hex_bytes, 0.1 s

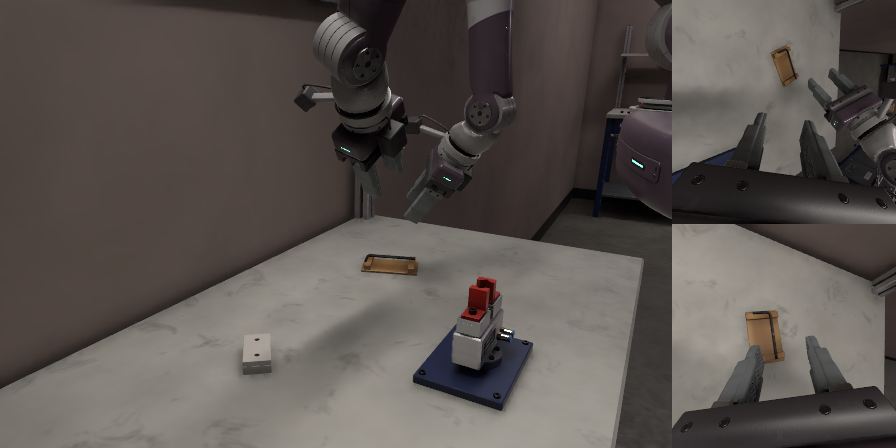R 146 249 943, -44 80 42, 18 -38 91, 50. L 67 154 747, 23 75 62, 61 -60 51, 40. Base. Camera 378, 0 29 96, 100 0 0

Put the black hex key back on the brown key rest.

80080080080080080076A800800800800800800926800800800
